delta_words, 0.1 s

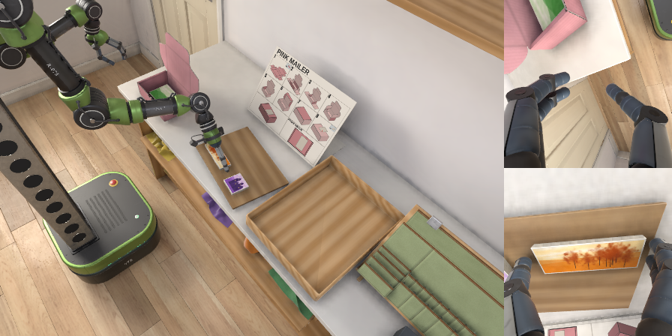R -99 1064 864, 11 99 6, -49 0 87, 126, tips 0 -86 139, 12 85 140, -12 85 140. L -564 964 1315, 49 87 0, -87 49 -11, 49, tips 0 34 145, 12 -33 147, -12 -33 147. Base. Camera 1089, 3 80 60, 100 -4 0

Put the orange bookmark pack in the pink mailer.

Rt500515506i500488507m500488507 L right 0t500500500i500500500m500500500 B500500500
